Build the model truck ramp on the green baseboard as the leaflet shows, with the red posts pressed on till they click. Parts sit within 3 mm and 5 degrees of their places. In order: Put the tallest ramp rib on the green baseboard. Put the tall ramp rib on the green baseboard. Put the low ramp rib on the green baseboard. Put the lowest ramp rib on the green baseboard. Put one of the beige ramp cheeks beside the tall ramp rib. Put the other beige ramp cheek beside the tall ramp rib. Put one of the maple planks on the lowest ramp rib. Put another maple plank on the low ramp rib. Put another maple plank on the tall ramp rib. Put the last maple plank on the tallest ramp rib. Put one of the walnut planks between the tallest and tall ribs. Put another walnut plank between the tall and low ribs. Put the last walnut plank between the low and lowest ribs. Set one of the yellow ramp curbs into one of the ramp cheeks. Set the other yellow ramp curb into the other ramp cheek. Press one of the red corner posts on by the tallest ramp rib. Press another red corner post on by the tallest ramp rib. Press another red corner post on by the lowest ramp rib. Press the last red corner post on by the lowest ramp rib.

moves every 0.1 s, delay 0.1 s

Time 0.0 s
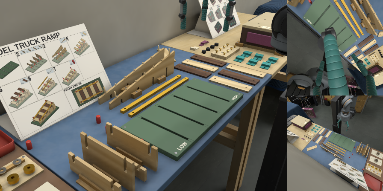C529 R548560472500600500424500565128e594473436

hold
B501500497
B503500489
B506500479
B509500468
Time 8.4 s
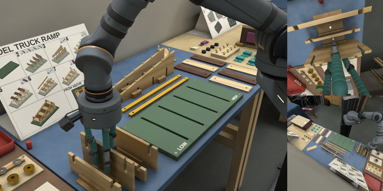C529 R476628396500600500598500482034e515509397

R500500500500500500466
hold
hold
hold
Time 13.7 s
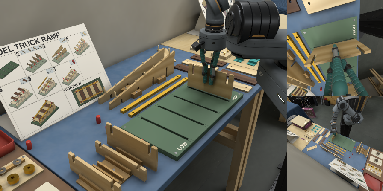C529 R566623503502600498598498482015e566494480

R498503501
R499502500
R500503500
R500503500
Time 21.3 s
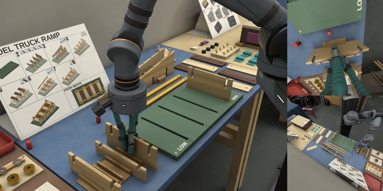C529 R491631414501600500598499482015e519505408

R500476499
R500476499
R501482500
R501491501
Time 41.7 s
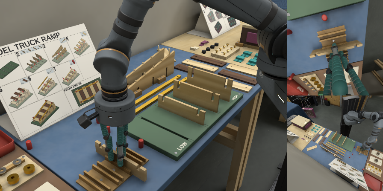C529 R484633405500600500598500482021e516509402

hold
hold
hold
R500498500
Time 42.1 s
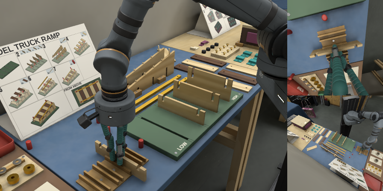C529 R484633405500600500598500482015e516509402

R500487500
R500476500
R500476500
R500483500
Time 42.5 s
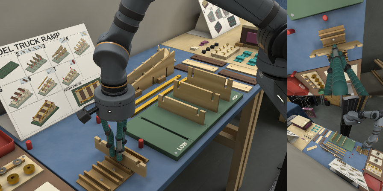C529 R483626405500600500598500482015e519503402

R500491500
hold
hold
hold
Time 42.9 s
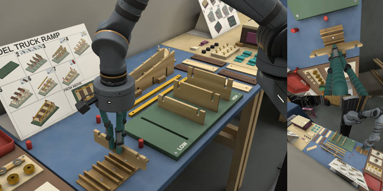C529 R483623405500600500598500482015e520502402

R511501513
R522502527
R528502535
R530501538500500499500
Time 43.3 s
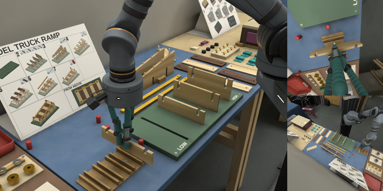C529 R490624412500600500598500482015e522500406

R532502539500500498500
R531502538
R531502539500500498500
R531502539
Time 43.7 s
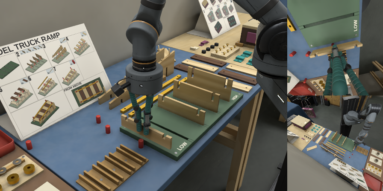C529 R504624429501600499598499482015e526496418

R530503536500500499500
R526503531500500499500e511501526
R518507521
R510510511
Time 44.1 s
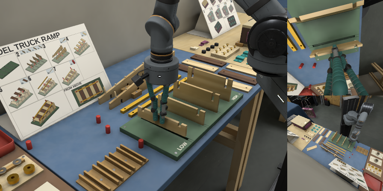C529 R517627444502600498598498482015e531496434

R503507504
hold
hold
hold
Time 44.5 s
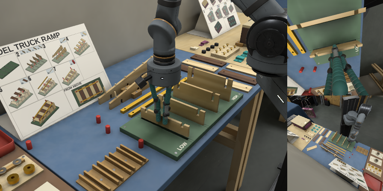C529 R518628446502600499598498482015e531497435

hold
hold
hold
R500502500
R500504500
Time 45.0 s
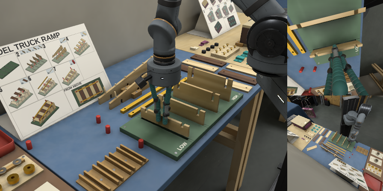C529 R518629445502600499598498482015e530498435

R499505500499500500500
R499504500
R499502501
R499501501
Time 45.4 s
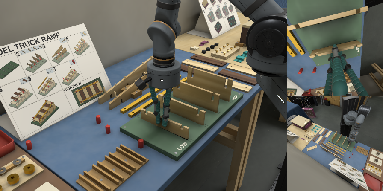C529 R517630446502600498598497482015e530499436

R499502501501500501500
R500503500502500502500
R500504500
R500505500
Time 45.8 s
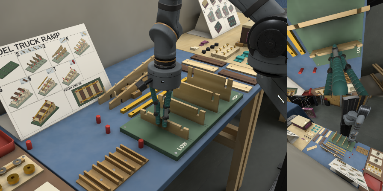C529 R517631446500600500598500482015e530499436

hold
hold
R500501500500500500521
hold
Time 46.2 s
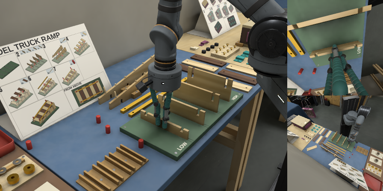C529 R517632445500600500598500482015e529500436

hold
R500500500
hold
hold
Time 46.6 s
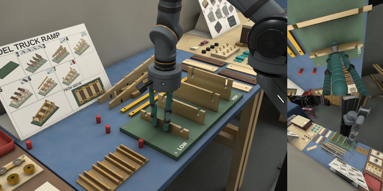C529 R517633446500600500598500482036e529501437

R500497500
R500482500
R500468502500499500500
R497471512500493500500
R494482524500487500500
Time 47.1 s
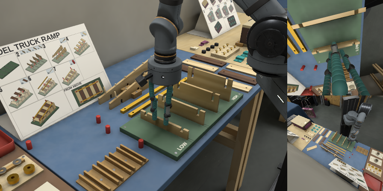C529 R517625446500600500599500483036e533495434

R491491532500484499500
R490495536499482499500
R490495536499481500500
R490495535500481500500
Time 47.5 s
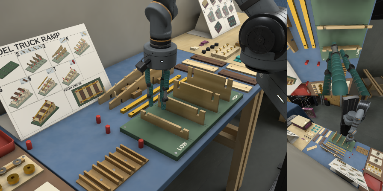C529 R514619459501600500600499506036e534492441

R490495535500481500500
R490496535500482501500
R490496536500482501500
R490495536500481501500
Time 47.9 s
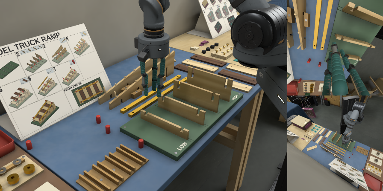C529 R509617476501600499593500537036e533494454

R490495535500481500500
R490495535500482500500
R490495535500482501500
R491495536501481501500
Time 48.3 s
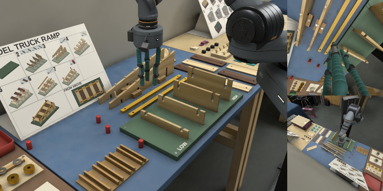C529 R506615490501600499581500559036e532496461

R491495535501481501500
R490495535500482501500
R490495536500482500500
R490495536500481500500
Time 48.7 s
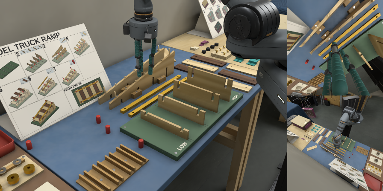C529 R502613505501600499560500580036e531500472

R490495536500481501500
R490495535500482501500
R490496534500482501500
R491498530500484501500
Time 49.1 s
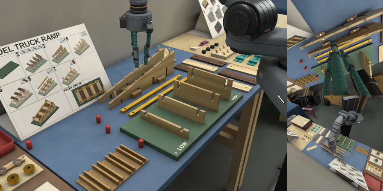C529 R498610523501600499532501595036e531508486

R494503522501489501500
R497508512501494501500
R498506504
R499502501
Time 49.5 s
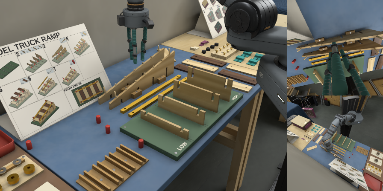C529 R496612531501600499518501598036e530512490

hold
R500500500500500500500
hold
hold
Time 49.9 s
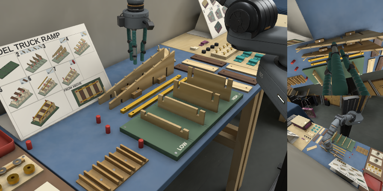C529 R495612531500600499518501598036e530513491

hold
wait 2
R499509499
R498517498
R499522498
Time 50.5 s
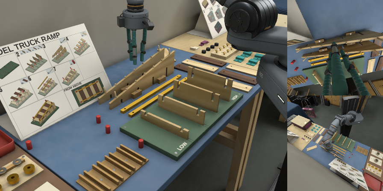C529 R495615531501600499518501598036e529515491

R500523499
R500524500
R500522501
R500518501
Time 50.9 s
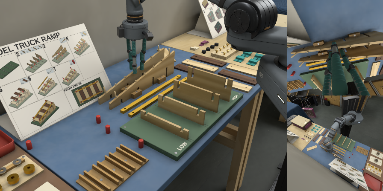C529 R495624530501600499518501598036e528519492

R500513501
R500507500
hold
hold
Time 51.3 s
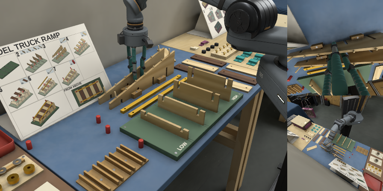C529 R495630531501600499518501598036e527523493

hold
R500500500500500500464
hold
hold
hold
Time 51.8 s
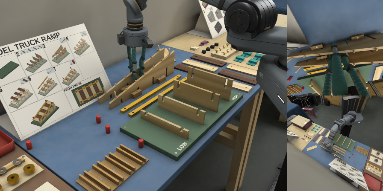C529 R495630531501600499518501598026e527523493

hold
hold
hold
hold
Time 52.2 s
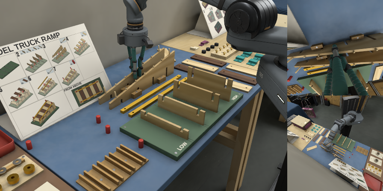C529 R495630531500600499518500598016e527523493

hold
hold
R501492499500500500500
R501479499
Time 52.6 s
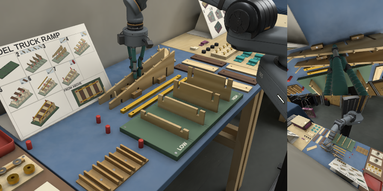C529 R495629531500600500518500598015e527522493

R501472499
R500475499
R500484500
R500494501
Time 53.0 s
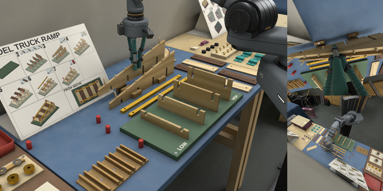C529 R495619530500600500518500598015e529516491

R500498501
hold
hold
R500482500
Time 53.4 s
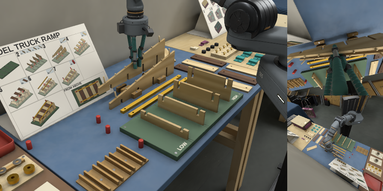C529 R495619530500600499518501598015e529516491

R500463500
R502452498
R505451494
R513459484
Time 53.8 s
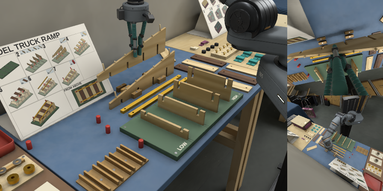C529 R495603530500600500518500598015e532508489

R522471472
R529486463
R532499460
R533506459
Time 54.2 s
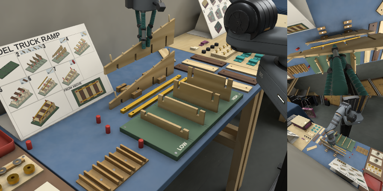C529 R505592518499600500518500598015e539493478

R533508459e514482468
R534508459
R533507459
R531507461
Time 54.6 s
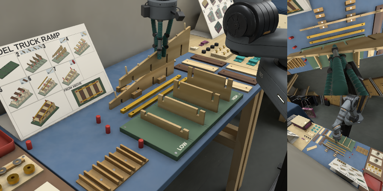C529 R519596500499600500518500598015e546484464

R527507467
R519509477
R510511488
R503508495
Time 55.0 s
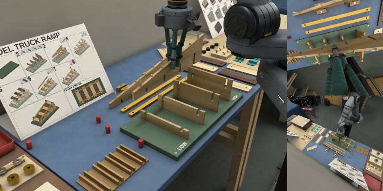C529 R529600487500600500518500598015e551480455

R500503499
hold
hold
hold
